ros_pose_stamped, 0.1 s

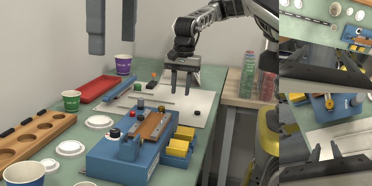R 300 -189 927, 0 0 -100, 100 0 0, 34. L 302 394 1182, 0 0 -100, 0 -100 0, 110. Base. Camera 122 837 1261, 28 -90 -32, -95 -31 4
right_pose: {position: {x: 0.3000, y: -0.1894, z: 0.9269}, orientation: {x: -0.706, y: -0.708, z: -0.002, w: 0.001}}
right_gripper: {position: 0.0343}
left_pose: {position: {x: 0.3025, y: 0.3935, z: 1.1817}, orientation: {x: 1.000, y: 0.001, z: 0.000, w: 0.001}}
left_gripper: {position: 0.1100}
base: {forward: 0.0000, left: 0.0000, turn_left: 0.000}

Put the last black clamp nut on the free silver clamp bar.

right_pose: {position: {x: 0.2812, y: -0.2253, z: 0.9105}, orientation: {x: -0.707, y: -0.708, z: -0.001, w: 0.000}}
left_pose: {position: {x: 0.3024, y: 0.3935, z: 1.1818}, orientation: {x: 1.000, y: 0.001, z: 0.000, w: 0.000}}
